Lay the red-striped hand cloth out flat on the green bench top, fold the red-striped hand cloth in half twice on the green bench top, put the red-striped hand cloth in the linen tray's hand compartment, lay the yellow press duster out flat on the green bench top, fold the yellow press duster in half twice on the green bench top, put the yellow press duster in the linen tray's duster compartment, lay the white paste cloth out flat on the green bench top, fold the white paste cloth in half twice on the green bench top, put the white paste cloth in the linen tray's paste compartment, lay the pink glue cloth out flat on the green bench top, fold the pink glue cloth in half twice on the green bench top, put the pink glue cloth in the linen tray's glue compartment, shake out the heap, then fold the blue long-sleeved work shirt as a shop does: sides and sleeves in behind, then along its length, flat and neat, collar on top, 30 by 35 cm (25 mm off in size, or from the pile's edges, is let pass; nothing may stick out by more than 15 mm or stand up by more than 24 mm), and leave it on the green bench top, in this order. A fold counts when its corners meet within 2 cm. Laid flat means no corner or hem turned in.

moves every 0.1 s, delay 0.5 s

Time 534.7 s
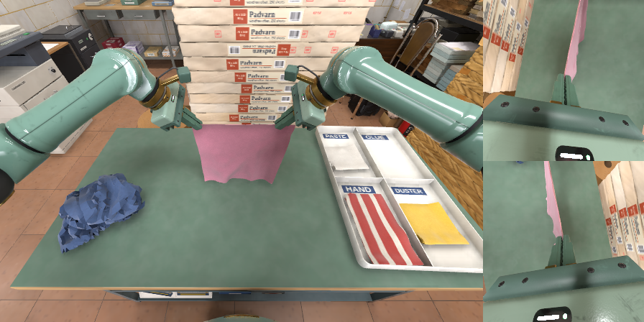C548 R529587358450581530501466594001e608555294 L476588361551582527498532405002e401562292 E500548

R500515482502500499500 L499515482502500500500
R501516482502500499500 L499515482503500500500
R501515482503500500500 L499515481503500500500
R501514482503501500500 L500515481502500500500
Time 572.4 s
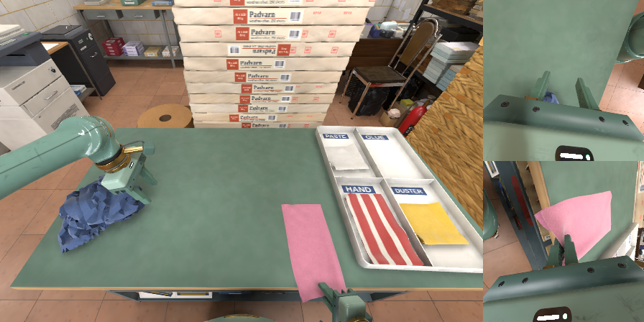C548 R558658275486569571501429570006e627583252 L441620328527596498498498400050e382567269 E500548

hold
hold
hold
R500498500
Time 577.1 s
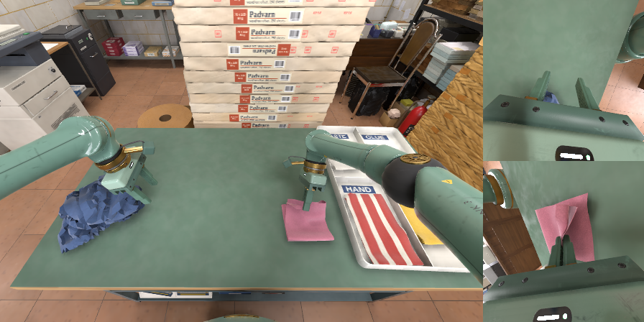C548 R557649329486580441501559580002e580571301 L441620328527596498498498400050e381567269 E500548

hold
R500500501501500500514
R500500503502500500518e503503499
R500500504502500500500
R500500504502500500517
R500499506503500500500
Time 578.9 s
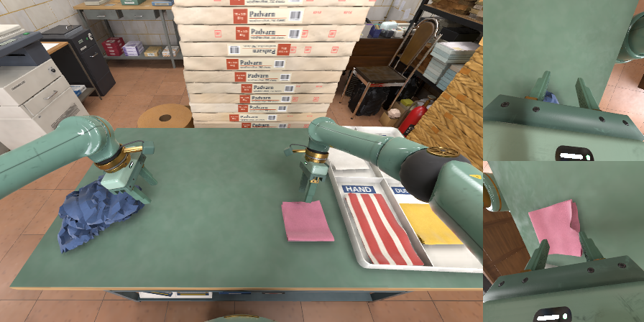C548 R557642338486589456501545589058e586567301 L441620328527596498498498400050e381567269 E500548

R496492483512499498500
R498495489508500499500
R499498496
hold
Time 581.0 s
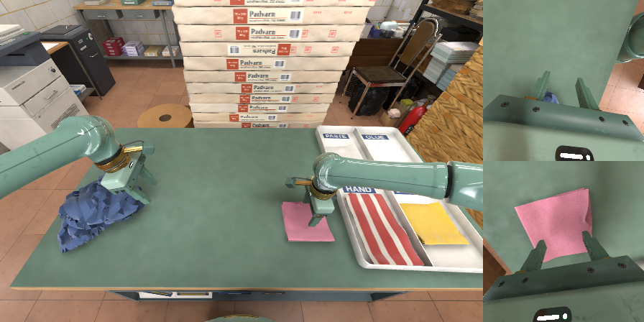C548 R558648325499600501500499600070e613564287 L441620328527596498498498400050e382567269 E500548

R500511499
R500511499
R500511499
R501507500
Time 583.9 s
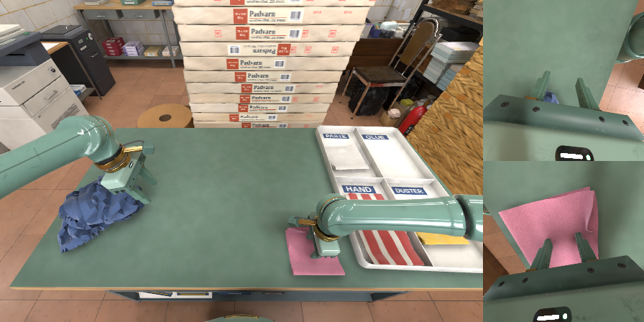C548 R558658300499600502500498600045e619570279 L441620327527596498498498400050e382567269 E500548

R501501491
R501501491
R501502491
R501502492
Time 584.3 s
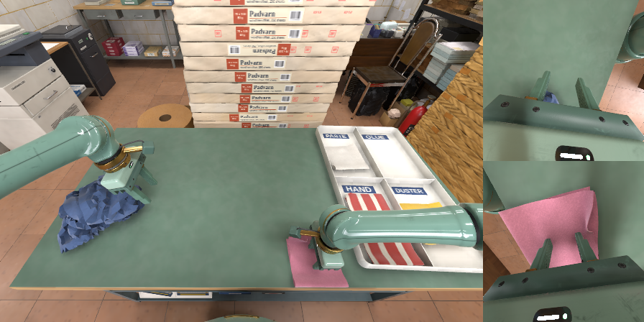C548 R558658293499600502500498600045e620570277 L441620328527596498498498400050e382567269 E500548

hold
hold
R500502497
hold
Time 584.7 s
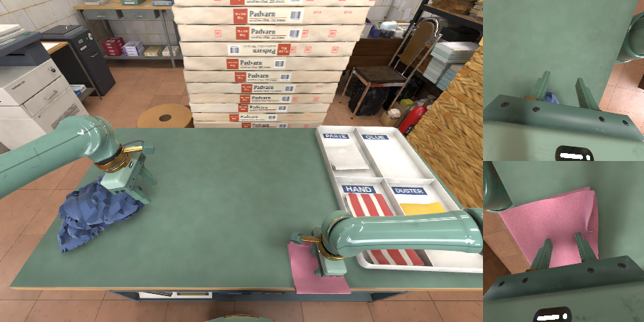C548 R558658290499600502500498600045e621570275 L441620327527596498498498400050e382567269 E500548

R501500498500501500505
R500493498502501500500e503494500
R500484499504500501500
R500479500505500501500
R500480500506500501500
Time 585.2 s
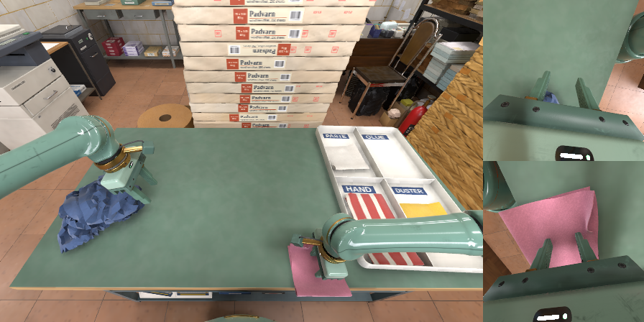C548 R558658289499600502500498600045e622571275 L441620327527596498498498400050e382567269 E500548

R500485496510499501500
R500491492513499502500
R499494488514499503500
R500495488515499502500
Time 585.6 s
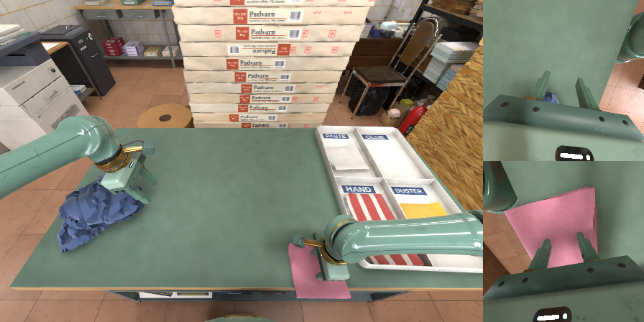C548 R558656288499600505501495600050e623569274 L441620328527596498498498400050e382567269 E500548

R500494489515500502500
R499494489515500502500
R500494489515499502500
R501496487515499503507
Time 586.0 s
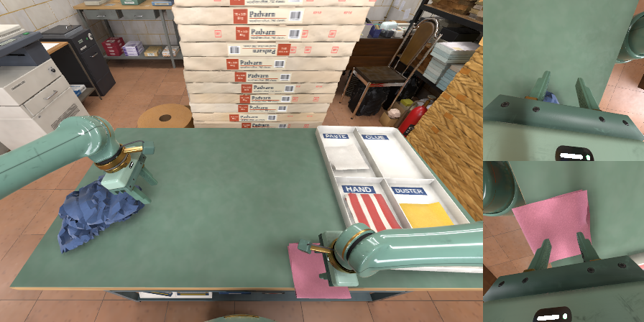C548 R558649286496598521500479598050e628568268 L441620328527596498498498400050e382567269 E500548

R500503483516499503500
R499511478517498503507
R499515476518498503500e494522483
R499515477517498502500
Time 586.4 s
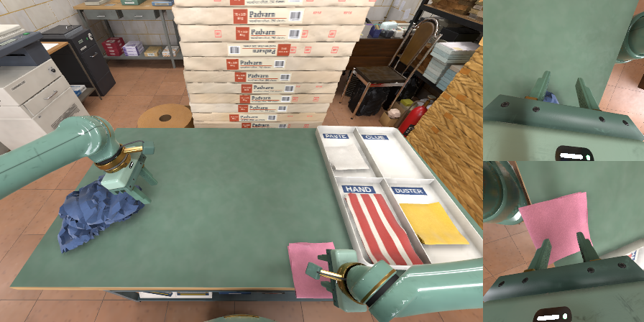C548 R558647281493591542501458591050e630572259 L441620328527596498498498400050e382567269 E500548

R499509485511498502500
hold
hold
hold
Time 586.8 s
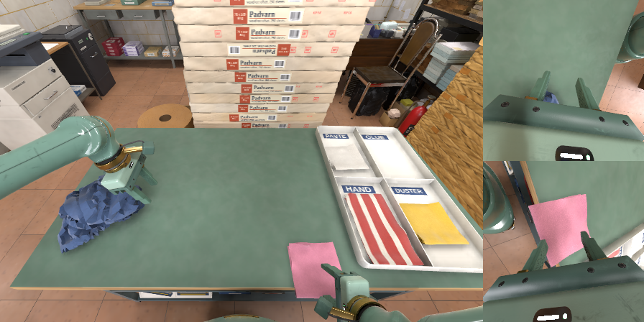C548 R558648275489580559501441581064e631576253 L441620328527596498498498400050e382567269 E500548

hold
R500504502
R501509503500500500505
R502511504
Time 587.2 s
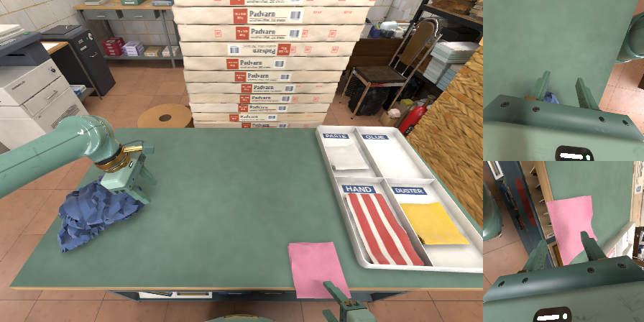C548 R558652268485569571501429570064e629582248 L441620328527596498498498400050e381567269 E500548

R502510505
R501507507
R500505508500500500505
R500504509500500500505
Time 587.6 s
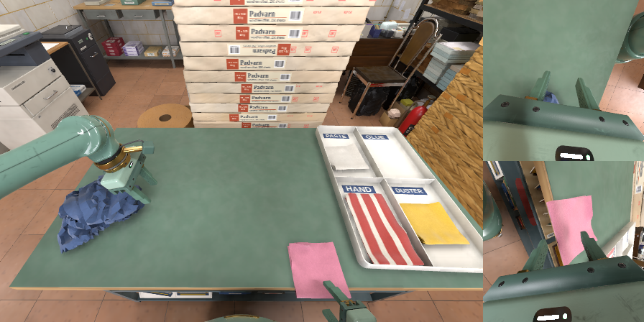C548 R558654269485569571501429570064e628582249 L441620328527596498498498400050e381567269 E500548

R501504510500500500495
R501502512
R500499512500500500490
hold
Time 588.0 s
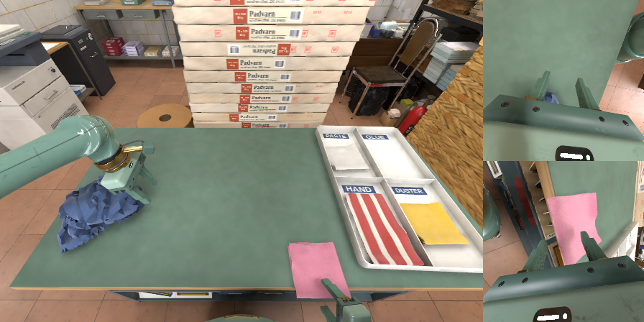C548 R559657271485569571501429570064e628583250 L441620327527596498498498400050e381567269 E500548

R500497500500500500490
R500496496
R500496495500500500490
R500497496
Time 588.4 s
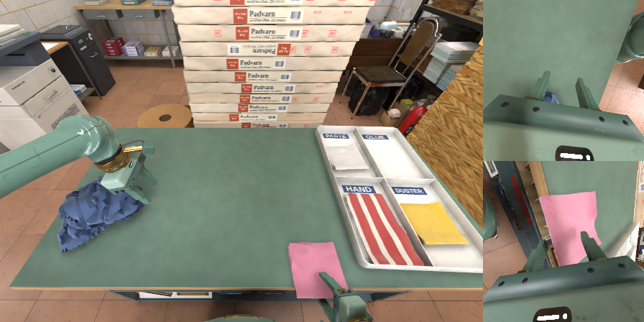C548 R559659276486569571501429570064e627582252 L441620328527596498498498400050e381567269 E500548

R499498497500500500491
R499497498e499499503
R500497498500500500492
hold
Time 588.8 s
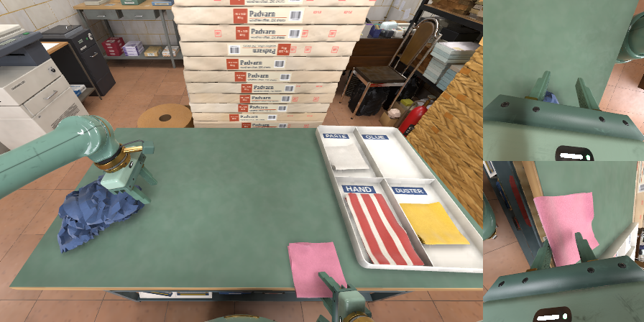C548 R559658277485569571501429570044e628582252 L441620327527596498498498400050e381567269 E500548

R500500498500500500492
R500500498
R500501498500500500495
hold
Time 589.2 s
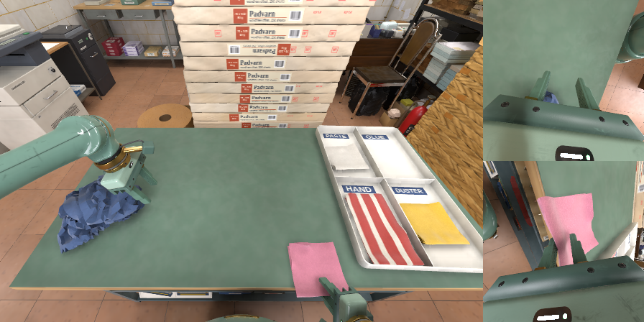C548 R558657275485569571501429570017e628581252 L441620328527596498498498400050e382567269 E500548

R500501498
hold
hold
hold
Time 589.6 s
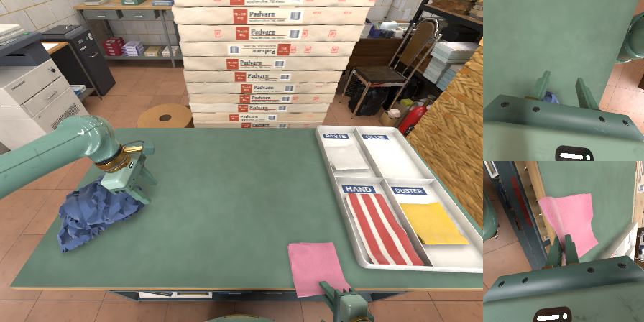C548 R559657275485569571501429570008e628582252 L441620328527596498498498400050e382567269 E500548

hold
hold
R500491506494500499500
R500481512487500499500
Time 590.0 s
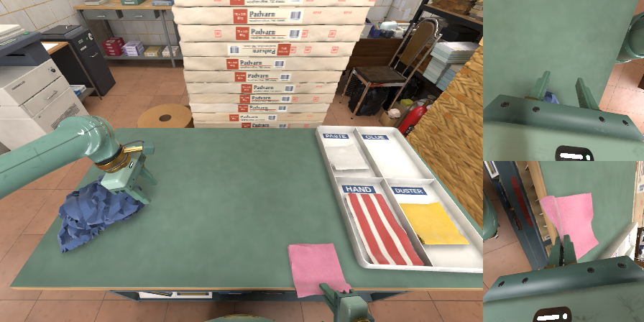C548 R559657274485569571501429570004e628582251 L441620328527596498498498400050e382567269 E500548

R500476514484500500500
R500476514485500501500
R500478516487500500500
R500479519488500500500
R500480520488500500500
R501481520489500500500
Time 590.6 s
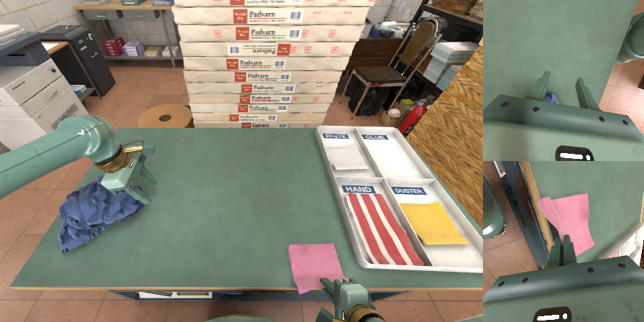C548 R559651278486579560501440580003e631575254 L441620328527596498498498400050e382567269 E500548

R501481520489500500500e500478516
R500481520489500500500
R499480520488500500500
R499480521489500500500 L500500501500500500497
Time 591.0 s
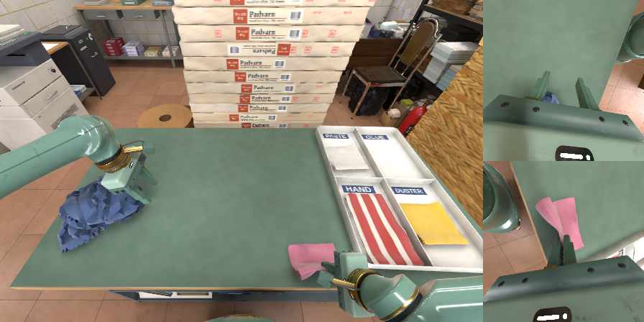C548 R559641286486589544501456590003e634565259 L441620328527596498498498400050e382567269 E500548

R502480524492500500500 L502500506502500499500
R504481526495501500500 L505500511504501499500
R506481528496501500500 L506500513505501498500
R507481529497500500500 L506499514505500498495
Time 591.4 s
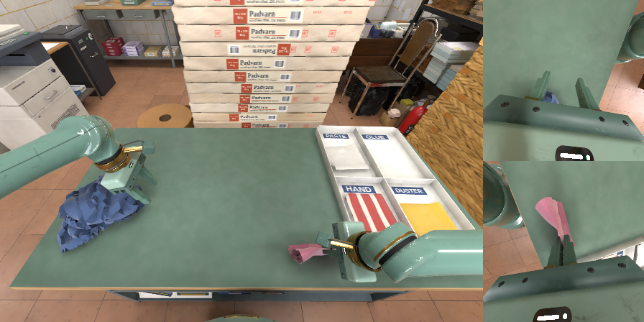C548 R559633294486595529501471596003e633556265 L441620327527596498498498400050e381567269 E500548

R506480529497500500500 L506499514505500498500
R506480529497500500500 L506500515505500498500
R505480529497500500500 L506500514505500498500
R506482530 L506500514505500499500
